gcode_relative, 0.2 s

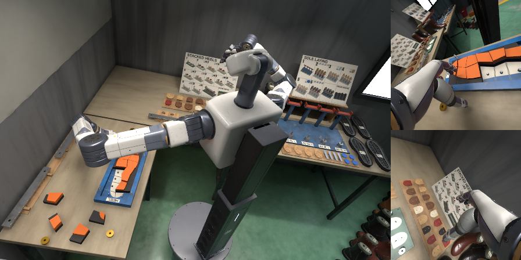R 538 -317 377, 0 0 -100, 100 0 0, 96, tips 15 -12 123, 21 106 124, 4 106 125, -13 107 122, -28 104 102. L 378 453 84, -9 -7 -99, 19 98 -8, 84, tips 15 3 124, 24 -96 126, 7 -96 125, -10 -40 66, -21 -40 59. Camera -471 631 1066, 57 -46 -68, -50 -85 16

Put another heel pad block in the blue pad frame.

T2 G91 G1 X23.6 Y10.0 Z0.1 A0.3 B-0.6 C7.9 S84.0
